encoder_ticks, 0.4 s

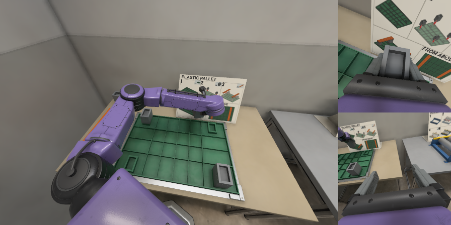R joints 169 11 -80 132 103 -103 61, 300 -474 257, 84 37 -39, 43 -90 5, 94. L joints 94 30 81 93 11 115 65, 630 184 152, 54 46 -70, 64 -77 -1, 60. Torso joints 758. Base. Head 34 46. Camera 117 45 622, 58 39 -72, 56 -83 0
3976,2176,1135,3550,3218,872,2743,94,3123,2395,2972,3104,2178,3356,2783,60,758,0,0,2048,2439,2570

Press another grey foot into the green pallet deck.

3978,2173,1134,3550,3217,870,2747,94,3082,2241,3004,2986,2195,3256,2747,50,757,0,0,2048,2438,2569
